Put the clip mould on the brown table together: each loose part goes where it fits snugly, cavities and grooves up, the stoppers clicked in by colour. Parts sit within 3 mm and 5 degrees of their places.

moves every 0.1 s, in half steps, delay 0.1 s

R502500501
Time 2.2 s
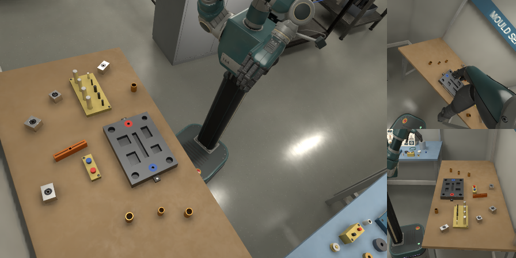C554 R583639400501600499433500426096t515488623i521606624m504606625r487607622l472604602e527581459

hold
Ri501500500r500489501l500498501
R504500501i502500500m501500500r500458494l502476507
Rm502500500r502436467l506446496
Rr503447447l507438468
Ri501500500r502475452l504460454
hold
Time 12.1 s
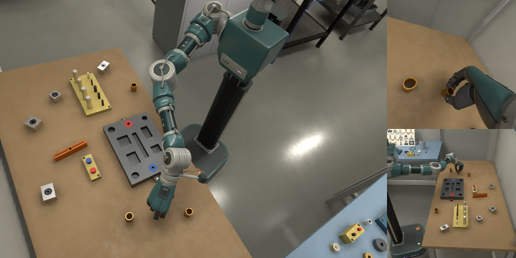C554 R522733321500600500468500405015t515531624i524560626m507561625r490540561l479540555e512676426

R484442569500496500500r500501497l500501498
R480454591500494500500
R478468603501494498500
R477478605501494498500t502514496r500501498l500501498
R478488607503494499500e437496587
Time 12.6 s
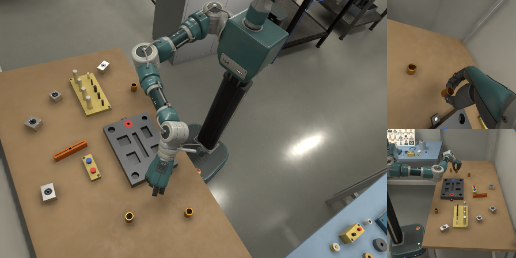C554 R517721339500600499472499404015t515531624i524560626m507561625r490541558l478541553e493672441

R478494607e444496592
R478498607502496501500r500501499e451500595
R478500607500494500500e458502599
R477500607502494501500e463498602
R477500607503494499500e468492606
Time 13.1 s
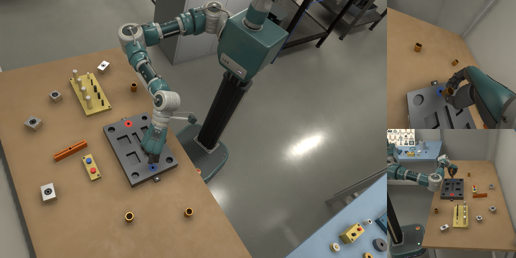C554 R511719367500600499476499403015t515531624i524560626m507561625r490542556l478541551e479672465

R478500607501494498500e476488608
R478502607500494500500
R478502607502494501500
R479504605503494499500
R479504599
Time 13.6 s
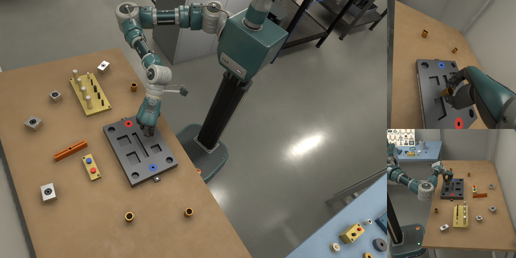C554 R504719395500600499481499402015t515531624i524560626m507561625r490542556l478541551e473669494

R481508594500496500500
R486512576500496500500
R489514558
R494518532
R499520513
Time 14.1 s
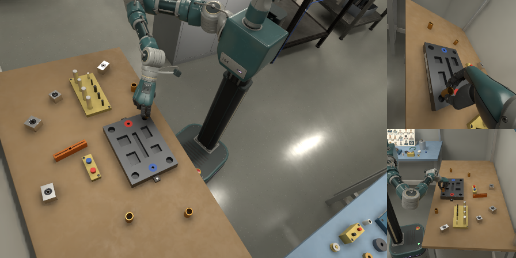C554 R498722418500600499484499401015t515531624i524560626m507561625r490542556l478541551e476666521

R502514501502498501500
R503504499
R504500500500500500500
Rt503514496i498492497m499494498r499501500
hold
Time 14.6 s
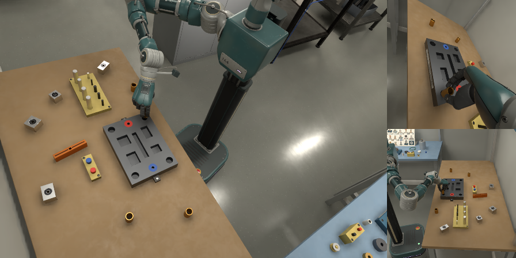C554 R498725419500600499485499401015t515531624i524560626m507561625r490542556l478541551e477666521

hold
R503498499
hold
hold
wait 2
R503498499
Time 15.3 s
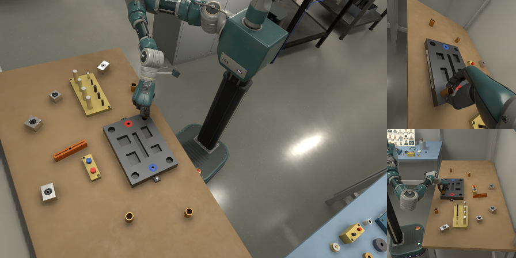C554 R498724418500600499485499401015t516531624i524560626m506561625r490543556l478541551e477666521

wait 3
R503500499t501514496
R499500497499500497500
R499502497
R499502497
R501504498
R503508499
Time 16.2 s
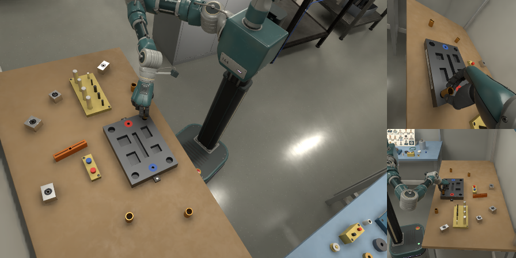C554 R498725418502600499485499401015t516531624i524560626m506561625r490543556l478541551e477666521

R502510501
R502510501
R504510501
R504510500
R503510499t500514496
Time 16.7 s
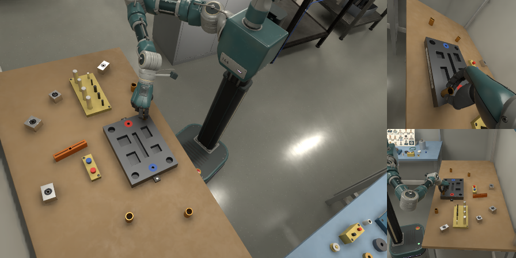C554 R498728418501600499485499401015t516531624i524560626m506561625r490543556l478541551e477668521

R503510499
R504510500
R504510500
R504510501
R502510501
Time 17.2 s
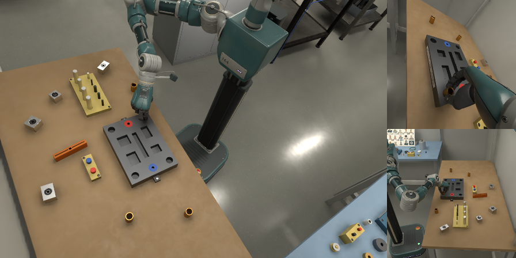C554 R498731418501600499485499401015t515531624i524560626m506561625r490543556l478541551e477669520

R503508499
R504506500
hold
hold
R503500499
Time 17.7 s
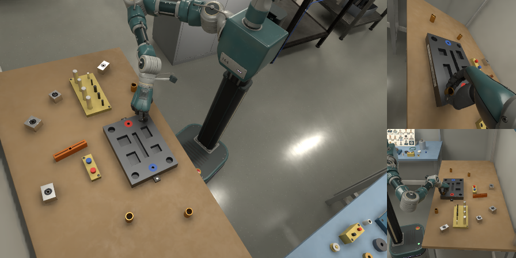C554 R498733418501600499485499401015t515531624i524560626m506561625r490543556l478541551e477670520

hold
hold
R503496499t501507498i499496499m500497499
R503494499t500501500i500500501m500499500
R503490499t500499500i500501500m500501500
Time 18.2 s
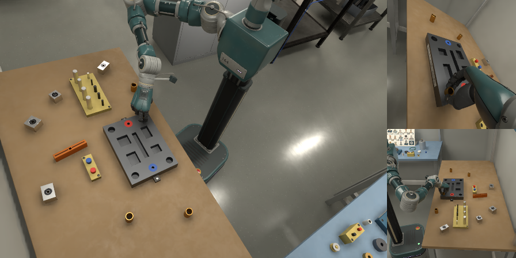C554 R498733418501600499485499401015t515530624i524560626m506561626r490543556l478541551e477670520

R504486501t500499500i500502500m500502500
R503476503t500498499i500502499m500503499e499480504
R500466506500498500500t500501500i500499500m500499500e499476513
R488462525500492500500t500496500i500506500m500505500r500499502l500499501
R474466550500488500500t500491500i500511500m500510500l500499503
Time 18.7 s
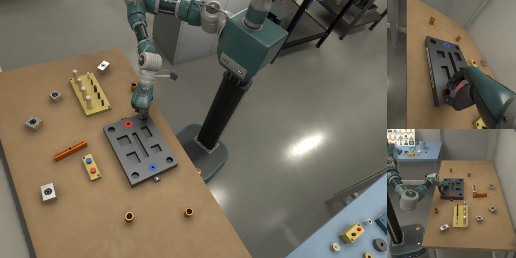C554 R497728418501600499485499401020t514528624i524562626m506563625r490543556l478541551e477666521

R463474574500484500500i500512500m500511500r500498506
R459484591502480501500r500499504l501499505
R460494600502478501500m500503500
R463498604499476502500r500500502
R470506602499478502500r500500502l500500502
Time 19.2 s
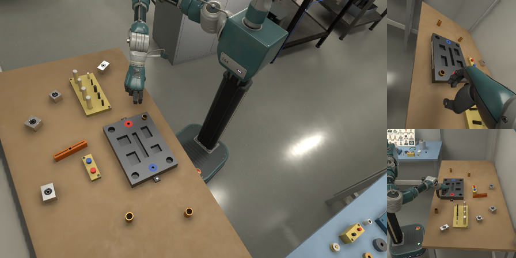C554 R488722438501600500501500400039t514519624i524574626m506574626r490541562l478540556e486657542

R478510597501480503500
R485520580502482501500r500500502l500500502
R491528558500484500500r500500502
R496530533
R500526511502496501500r500500501
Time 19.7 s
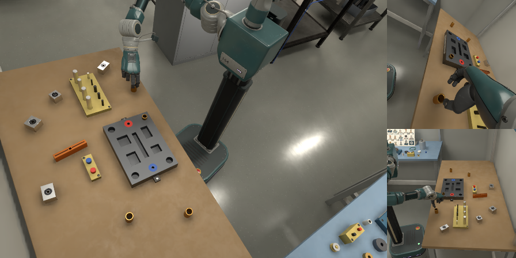C554 R482726461500600499518499402040t514519624i524574626m506574626r490541564l478540559e498650557

R504516501r500499501l501499501
hold
hold
hold
hold
R502508501
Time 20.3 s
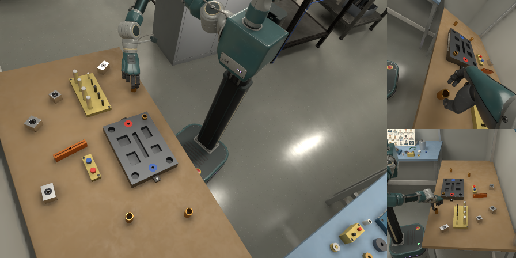C554 R481730463500600500520500402040t514519624i524574626m506574626r490540566l479539560e498650557

R501518503
R503526503
R504526501t501502501i500495500m500497500
R503520499t501505501i500493500m500495500
R503510499i500493499m500495499
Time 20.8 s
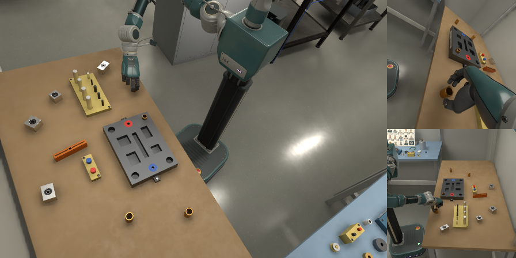C554 R481736463500600500520500402036t515520625i524570626m506572626r490540566l479539560e497651555

Rt500506500i500493500m500495500
Rt500506500i500493500m500495500
Rt500506499
Rt500506500i500498500m500495500
Rt500501499m500495500
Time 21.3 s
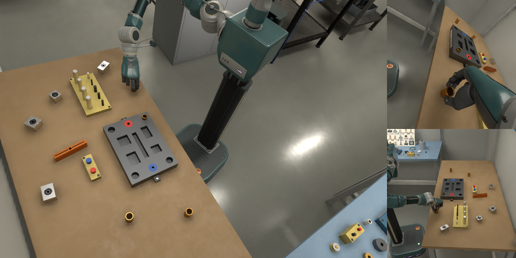C554 R481736463500600500520500402023t515527625i524564626m506566625r490540566l479539560e497651555

Rt500502500i499497499m500499500
Rt500507498i499493498m500498498r500500499l500501499
R503500499t501512497i499492498m500497498r500500497l501500497
R503496499i499493498
R503482499500502500500t502512497m500496499r500500497l501500497
R502466494500506500500r500500497l501500497
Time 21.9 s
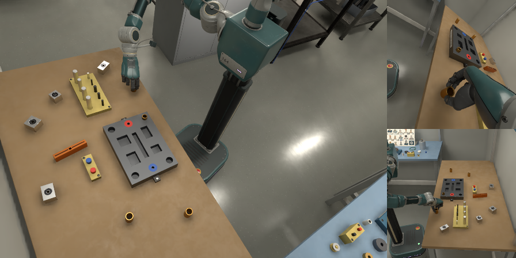C554 R481736463500600500520500402020t514528624i524562626m506564625r490540564l479539558e497651555

R499448480500516500500i499493498
R495438462500524500500m500495498r500500497l500500498
R488442436500532500500t502513497i498492498m500494498r500501497l500500498
R481454414500536500500t502514496l500500498
R478468400500536500500r500501498l500501498
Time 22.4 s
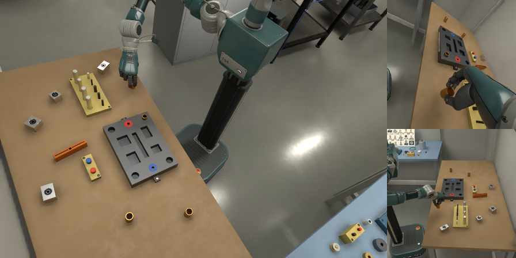C554 R479724456500600500503500400020t515528624i525562626m506564625r490540560l479539554e496650555

R478480395499538502500r500501498
R478488395499538502500i499491497l500501499e441532418
R478494395499538502500e445528404
R479498393499538502500r500501499l500501499e449526397
R480502394500538500500
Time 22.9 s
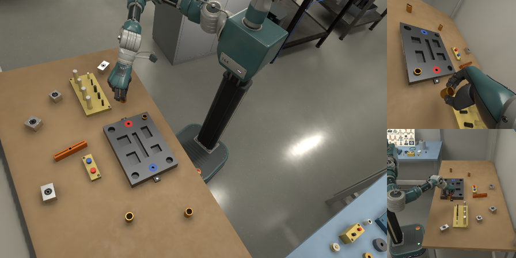C554 R473719429500600500470500405020t515528624i525562626m506564625r490541557l479540552e481659534

R478504400500538500500
R480506407499534502500r499501499l500501499
R484512423499528502500
R490516443499522502500
R495520468499514502500
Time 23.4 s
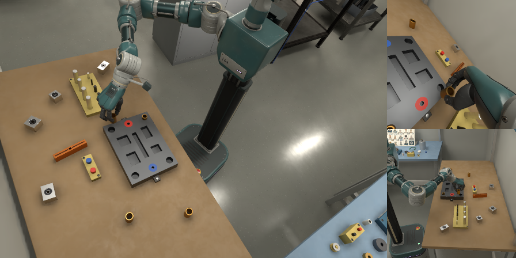C554 R467720403500600499442499419020t515528624i525562626m506564625r490542556l478542551e473666506

R500522489
R502516501
hold
hold
hold
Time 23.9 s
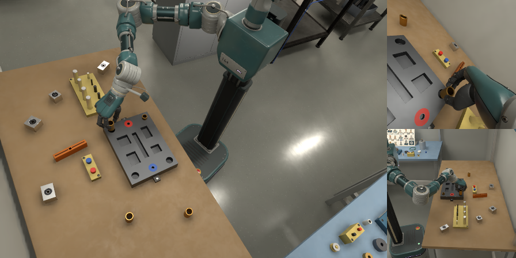C554 R466725399499600499437499422020t515528624i525562626m506564625r490543556l478542551e473669501

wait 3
R504498500
R505500498497500501500
R505504498
R504508500
R504510500
R504510500
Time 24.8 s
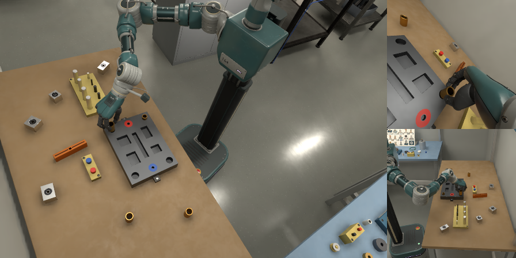C554 R466726399499600498437498422020t515528624i525562626m506564625r490543556l478542551e473670501

R503510499
R503510499
R504510501
R504508501
R502508501
